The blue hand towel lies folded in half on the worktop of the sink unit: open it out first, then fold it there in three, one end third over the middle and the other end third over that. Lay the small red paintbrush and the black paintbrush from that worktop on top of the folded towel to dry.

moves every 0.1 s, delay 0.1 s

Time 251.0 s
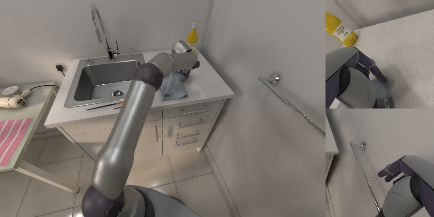C548 R604557297500600501563499578106t516488636i528615637m505616638r482616634 L536631431495600503457501410010t516472637i524426638m506464599r489469588 E527549

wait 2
L499507499499500501500
hold
L500507500498500501500
Lt501501500
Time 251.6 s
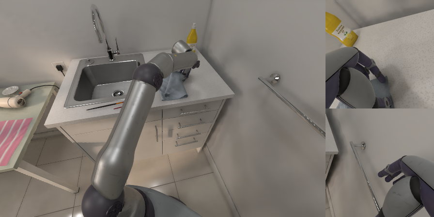C548 R604557297500600501563499578106t516488636i528615637m505616638r482616634 L536631431495600503457500410010t516472637i525426638m506464599r489469588 E527549

L500508499
hold
hold
Li500498501
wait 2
L499508499t500499499
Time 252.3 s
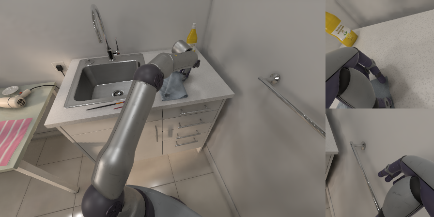C548 R604557297500600501563499578106t516488636i528615637m506616638r482616634 L536631431495600502457500410011t517472637i524427638m505464599r489469588 E527549

hold
L499508499499500501500
Li500497500
L499507499499500501500t500500501
hold
Li500499500
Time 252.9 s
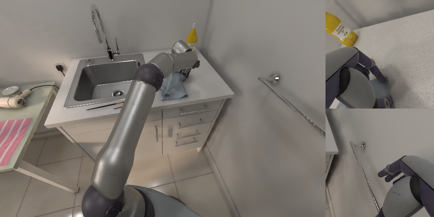C548 R604557297500600501563499578106t516488636i528615637m505616638r482616634 L536631431495600503457500410010t517471637i524427638m505464599r489469588 E527549

L500507499t500495499i499506499m500501498r500501498
Lt500491498i499510498m500502495r500502495
Lt500492498i499509498
Lt501497500i500502500m500502495r500501495
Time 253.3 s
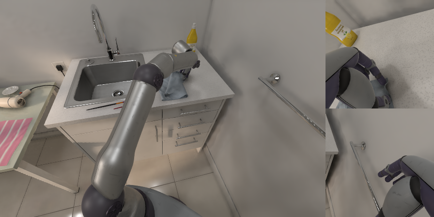C548 R604557297500600501563499578106t516488636i528615637m505616638r482616634 L536631431495600502457500410000t516466636i524433636m505465595r489470585 E527549

Lt501494499i500505499m500502495r500501495
L500506500t502482494i498516494m500502495r500501495
Lt504470487i498528486m500502495r500501495
L500506500t504473488i498524487m500501495r500501495
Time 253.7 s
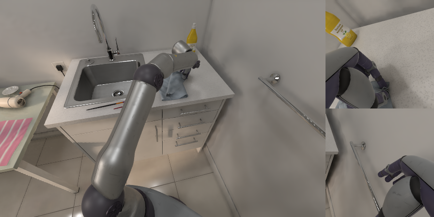C548 R604557297500600501563499578106t516488636i528615637m505616638r482616634 L536632430494600502457499410000t517458634i523442634m506467590r489472579 E527549

Lt503474488m500501495r500501495
Li498523487m500501495r500500495
L499506500t504473488i498524487m500501495r500500496
Li498525486m500501495
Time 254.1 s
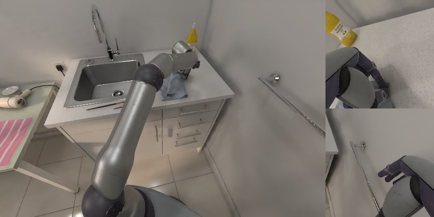C548 R604557297500600501563499578106t516488636i528615637m505616638r482616634 L536632430494600502457499410000t517457633i523442634m505467587r489472573 E527549

Lt504472488m500501495r500500498
Lt504472487i498526485m500501495
Lm500501495
Lt504471487i498527485
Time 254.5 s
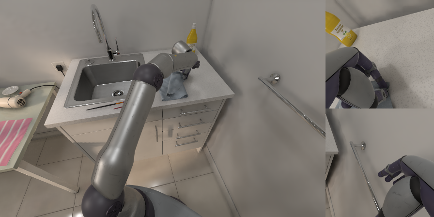C548 R604557297500600501563499578106t516488636i528615637m506616638r482616634 L536632430495600502457500410000t517456634i523442635m506468582r489472571 E527549

Lt504471486
Li498527484
L500507500i498527484
Lt506471486i498527484
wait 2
L499501500500500500500i498527484
L498501499
L496496500500498498500t506470486
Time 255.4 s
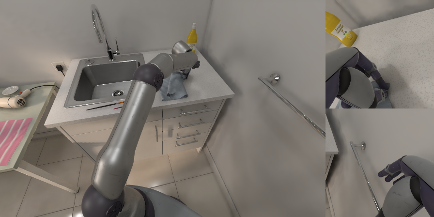C548 R604557297500600501563499578106t516488636i528615637m505616638r482616634 L536632431495600502457500410000t515456634i523444635m506468580r489472570 E527549

L495490500499497497500
L492483501498495495500i498528483
L490479502497493494500
L485478504496491493500t507469485
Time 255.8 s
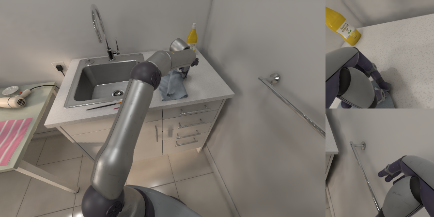C549 R604557297500600501563499578106t516488636i528615637m505616638r482616634 L534628431499600501461500408000t514456635i523444635m506468580r489472570 E527549

L482477506496490492500t507469485
L479479507496489490500
L478482506495488489500
L476486506495487489500
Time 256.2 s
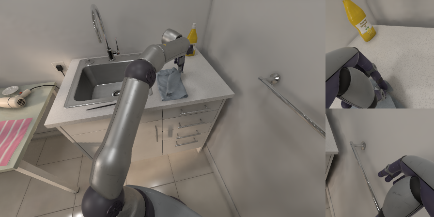C549 R604557297500600501563499578106t516488636i528615637m506616638r482616634 L526618433513599496476499403000t514456635i523444636m505468580r489472570 E527549

L476489506496488489500
L475494505497488489500
L475496505497488488500i498528483
L476500505497488488500
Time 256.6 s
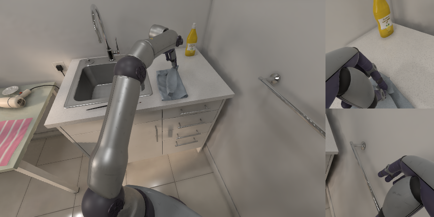C549 R604557297500600501563499578106t516488636i528615637m505616638r482616634 L517613435530595494494495400000t514455635i523444635m506467580r489472570 E527549

L476504505498488488500
L475506504499488487500
L475509503500489487500i498528482
L476513503500490486500
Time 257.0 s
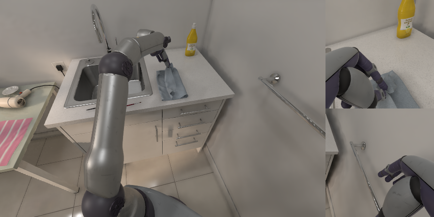C549 R604557297500600501563499578106t516488636i528615637m506616638r482616634 L507614437549587498511492401000t514456635i523445636m505467580r489472570 E527549

L476515503500490486500
L477518503500490487500
L479520502501491488500
L482522501501493489500
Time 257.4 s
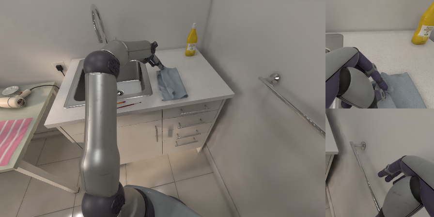C549 R604557297500600501563499578106t516488636i528615637m506616638r482616634 L497620439565575507524488403000t514456635i523445636m506467580r489472570 E527549

L486519500501495491500
L490515501501497494500
L494510500500499496500
L498505500
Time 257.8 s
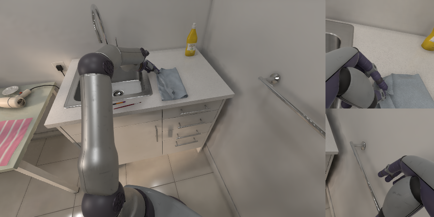C549 R604557297500600501563499578106t516488636i528615637m505616638r482616634 L491628439574566514530487405000t513455635i523445635m505467580r489472570 E527549

hold
hold
hold
hold
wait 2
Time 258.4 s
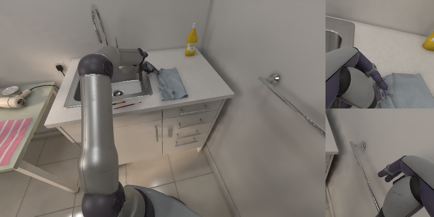C549 R604557297500600501563499578106t516488636i528615637m505616638r482616634 L491629439575565514529486405000t513455635i523445635m505467580r489472570 E527549

Lt507469486
Lt506477490i498521488m500500502r500500503
Lt504496498i500502497m500500507r500499510
Lt503513502i501485502m500498515r500499510
Lt503517502i502482502m500498511r500498510
Lt502518502i501481503m500498508r500498510
Lt500508501i501492502m500497508
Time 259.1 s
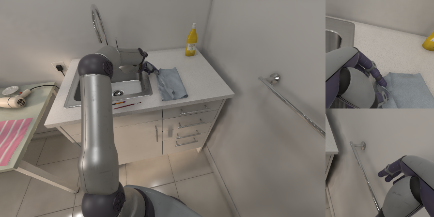C549 R604557297500600501563499578106t516488636i528615637m506616638r482616634 L491629439575565514529486405000t517464636i524433637m506466590r489471581 E527549

Lt500502500i500499500m500498507
Lt500499500i500502500
hold
Lt500499500
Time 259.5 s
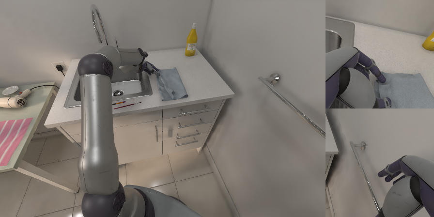C549 R604557297500600501563499578106t516488636i528615637m506616638r482616634 L491629439575565514529486405010t517472637i524426638m505463598r489470588 E527549

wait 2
L498497500501500500500
L497494500
L496489499500499502500
L496485498499498504500
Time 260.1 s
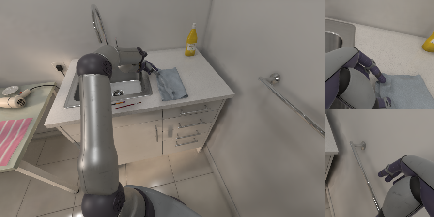C549 R604557297500600501563499578106t516488636i528615637m506616638r482616634 L490628439575564514529487405010t517471637i524426638m506463598r489470588 E527549

L497481496499498507500
L499480495498498510500
L505481493498498512500
L510485492497497512500
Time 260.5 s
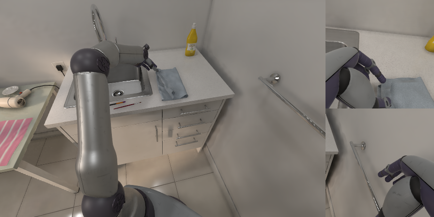C549 R604557297500600501563499578106t516488636i528615637m505616638r482616634 L489619437566574515534488407010t517471637i524426638m505463598r489470588 E527549

L514487491497497512500
L518490490497496513500
L521491488497496515500
L522492487496496516500
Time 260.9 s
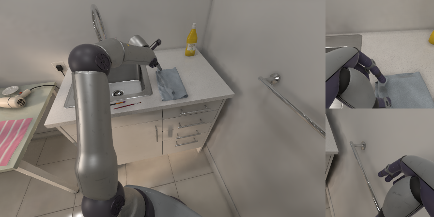C549 R604557297500600501563499578106t516488636i528615637m506616638r482616634 L495615433549586514541491409010t517471637i524426638m506463598r489470588 E527549

L523493488496495515500
L525496488496495515500
L525499489495496515500
L526501490494496515500
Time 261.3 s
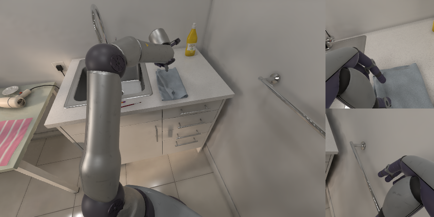C549 R604557297500600501563499578106t516488636i528615637m505616638r482616634 L504612427527596511549496413010t517471637i524426638m506463598r489470588 E527549

L526504490494495514500
L526505491495495513500
L523504492495496512500
L517503494496498509500
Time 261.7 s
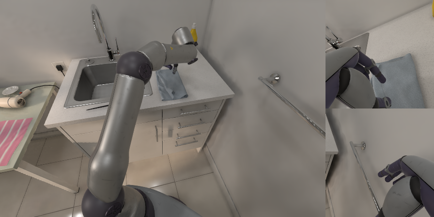C549 R604557297500600501563499578106t516488636i528615637m506616638r482616634 L514614423507600505556500417010t517471637i524426638m506463598r489470588 E527549

L510502497498499506500
L504501499
hold
hold
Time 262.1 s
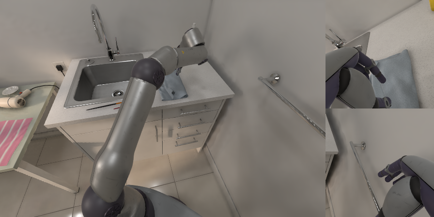C549 R604557297500600501563499578106t516488636i528615637m505616638r482616634 L518614422499600502557502418010t517471637i524426638m506463598r489470588 E527549

hold
L500504496500502499500t500505500i501495500
L500508490501504498500t500510500i501490500
L499513482502508496500t500515500i502485500
L499518477502511495500t500517500i502483500
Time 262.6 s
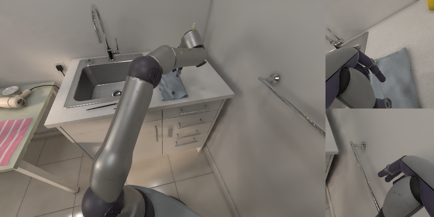C549 R604557297500600501563499578106t516488636i528615637m505616638r482616634 L518616420501600503554502416016t517476637i525422638m505463598r489470588 E527549

L498521477501510495500t500518500i502483500
L499521481501508495500t500519500i502483500
L498519487501505497500t500515500i501487500
L497516493500502498500
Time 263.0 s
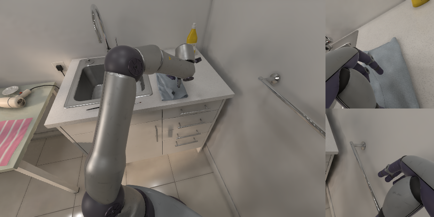C549 R604557297500600501563500578106t516488636i528615637m506616638r482616634 L518625410508600505542501409049t516497637i527400638m506463598r489470588 E527549

L496511497
L493506498i500499500
L489503498500499499500
L486501497500498498500
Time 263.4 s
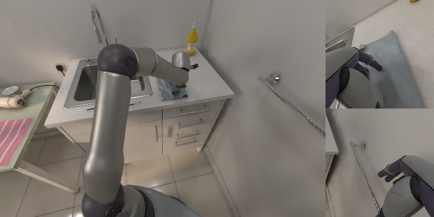C549 R604557297500600501563499578106t516488636i528615637m506616638r482616634 L516630408510599505540501408062t516506637i528393638m506463598r489470588 E527549

L485500496500497498500
L484499496501497498500
L484500496501498498500
L486500496500498499500
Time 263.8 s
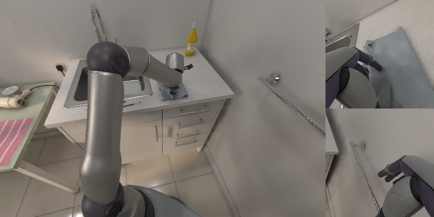C549 R604557297500600501563499578106t516488636i528615637m506616638r482616634 L509630407512599506544500410062t516506637i528392638m505463598r489470588 E527549

L490500497500498499500
L492499498
hold
hold
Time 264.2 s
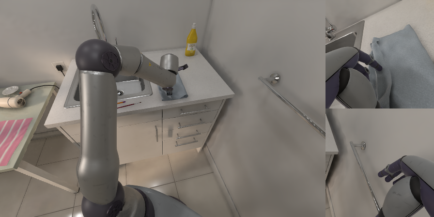C549 R604557297500600501563499578106t516488636i528615637m505616638r482616634 L505630405514599507546500411062t516506637i528392638m506463598r489470588 E527549

hold
L500499499502499501500
L499498498505499502500
L498495497509500504500
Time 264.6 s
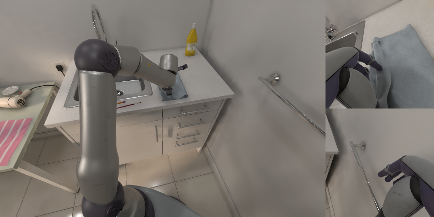C549 R604557297500600501563499578106t516488636i528615637m506616638r482616634 L504630405513599508546501411062t516506637i528392638m505463598r489470588 E527549

L497494496511500505500
L496494494512500504500
L493495494511500504500
L489495493508500503500
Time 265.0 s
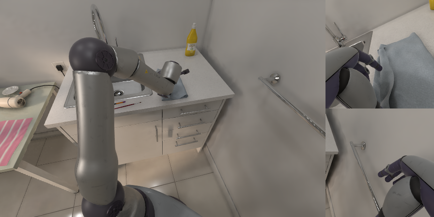C549 R604557297500600501563499578106t516488636i528615637m506616638r482616634 L503627404507597524546518413062t516506637i528392638m506463598r489470588 E527549

L487496492506501502500
L486496493504500501500
L485495495502500501500
L486492497
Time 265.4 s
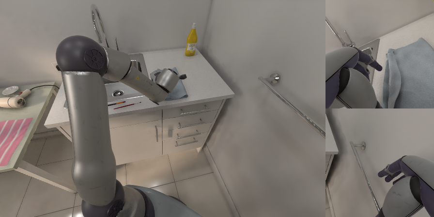C549 R604557297500600501563499578106t516488636i528615637m506616638r482616634 L497625401504594533545528415062t516506637i528392638m506463598r489470588 E527549

L488488501498500500500
L494484509496500499500
L500481518494500498500
L508485527491500498500
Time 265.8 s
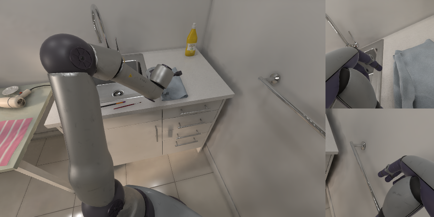C549 R604557297500600501563499578106t516488636i528615637m506616638r482616634 L493620402504595531544526414062t516506637i528392638m506463598r489470588 E527549

L514491532489500498500
L519497535488500498500
L520501534488501498500
L517504526491501499500
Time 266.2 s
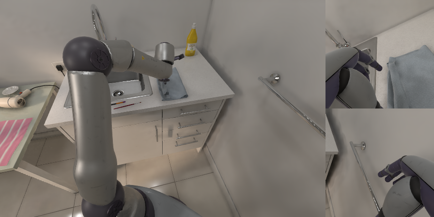C549 R604557297500600501563499578106t516488636i528615637m505616638r482616634 L498616415508598516545510411062t516506637i528392638m505463598r489470588 E527549

L512502517494500499500
L506501508
L501500502
hold
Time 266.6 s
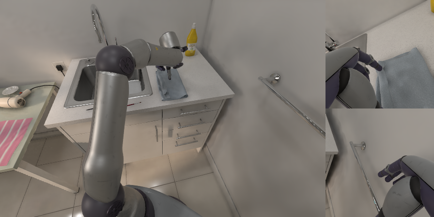C549 R604557297500600501563499578106t516488636i528615637m505616638r482616634 L503617422510599505545500411062t516506637i528392638m506463598r489470588 E527549

hold
Lt498508498i500499500
Lt497518494i501484495
Lt497522491
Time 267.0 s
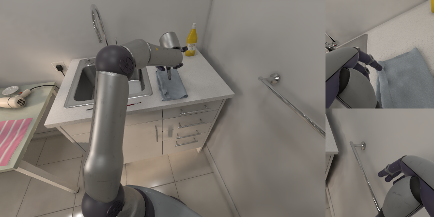C549 R604557297500600501563499578106t516488636i528615637m506616638r482616634 L503617422509599505545501411063t516508637i528392638m506463598r489470588 E527549

Lt498518491i502485494
Lt499511494i501487494
Li502488493
Li501488493
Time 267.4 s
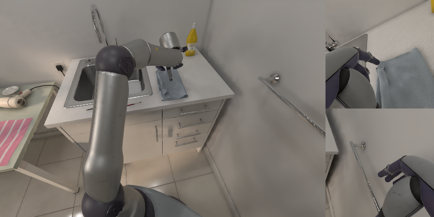C549 R604557297500600501563499578106t516488636i528615637m505616638r482616634 L503617422509599505545501411096t513531627i530373632m506463598r489470588 E527549

hold
Li501494496
Li501495496
Li501495496
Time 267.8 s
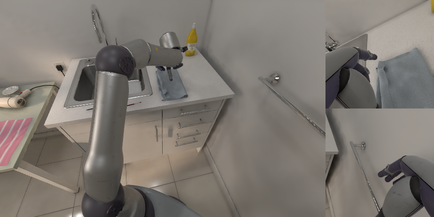C549 R604557297500600501563499578106t516488636i528615637m506616638r482616634 L503617422509599505545501411104t513533626i531361625m506463598r489470588 E527549

Li501495495
Li501495495
L502503499499501502500i501494495
L503506498498503504500i501491491
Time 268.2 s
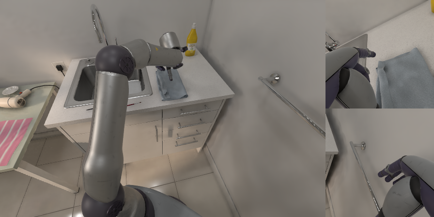C549 R604557297500600501563499578106t516488636i528615637m505616638r482616634 L503617422509599505545501411105t513533626i532355619m506463598r489470588 E527549

L506511496497505506500i501493493
L508514495496506508500
L509516494496507509500
L508516495496507509500
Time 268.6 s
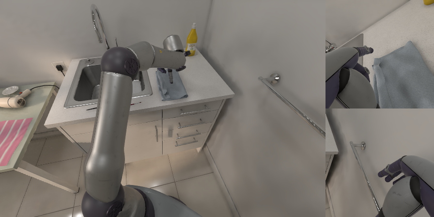C549 R604557297500600501563499578106t516488636i528615637m506616638r482616634 L505621421501600501539500408105t513533626i533346611m505463598r489470588 E527549

L507513496497505507500
L504508497498503504500
L502503498
hold
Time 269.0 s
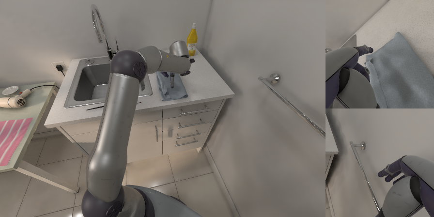C549 R604557297500600501563499578106t516488636i528615637m506616638r482616634 L508626419490599496532500405105t513533626i533346611m505463598r489470588 E527549

hold
hold
L499503500499500500500
L499506499498499499500
L498510497498499498500
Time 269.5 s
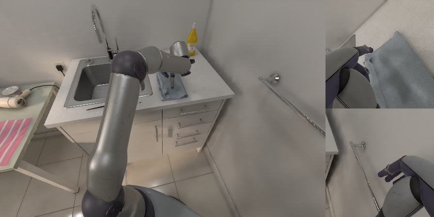C549 R604557297500600501563499578106t516488636i528615637m506616638r482616634 L508627418490599496531499405105t513533626i533346611m505463598r489470588 E527549

L498512496498499497500
L496512497498499497500
L495510497498499498500
L491506497
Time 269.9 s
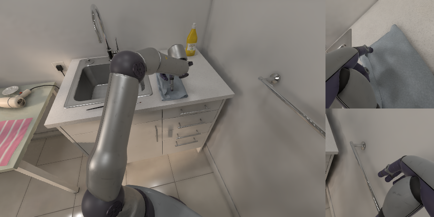C549 R604557297500600501563499578106t516488636i528615637m505616638r482616634 L507632417494600492533495406105t513533626i533346611m505463598r489470588 E527549

L488503497
L485501497
L484500496
L483499496
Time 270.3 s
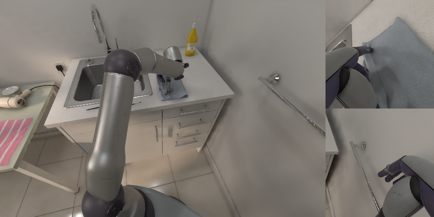C549 R604557297500600501563499578106t516488636i528615637m505616638r482616634 L502634416495599491533493406105t513533626i533346611m505463598r489470588 E527549

L482499497
L483498497
L482498496
L483496496
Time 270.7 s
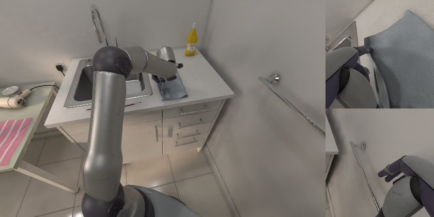C549 R604557297500600501563499578106t516488636i528615637m505616638r482616634 L495633414495599491533494406105t513533626i533346611m506463598r489470588 E527549

L484494496
L487488495
L489482494
L493476493
